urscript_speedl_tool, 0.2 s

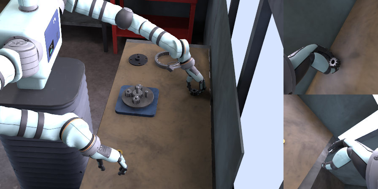R -88 832 580, 0 100 0, 99 0 -16, 41, tips 13 12 104, 20 66 105, 5 66 106. L 234 939 1064, 0 100 0, -86 0 51, 26, tips 13 -20 104, 20 -59 106, 5 -57 105. Camera 1822, 0 67 74, 100 0 0

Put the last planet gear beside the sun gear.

speedl(in_tool([0.000, 0.000, 0.000, 0.00, 0.00, 0.00]), a=5) # right
rq_move(125) # right
set_thumb([0.000, 0.000, 0.000]) # right
set_index([0.000, 0.000, 0.000]) # right
set_middle([0.000, 0.000, 0.000]) # right
speedl(in_tool([0.017, 0.018, -0.064, -0.01, 0.00, 0.21]), a=5) # left
rq_move(219) # left
set_thumb([0.000, 0.000, 0.000]) # left
set_index([0.000, 0.000, 0.000]) # left
set_middle([0.000, 0.005, 0.001]) # left
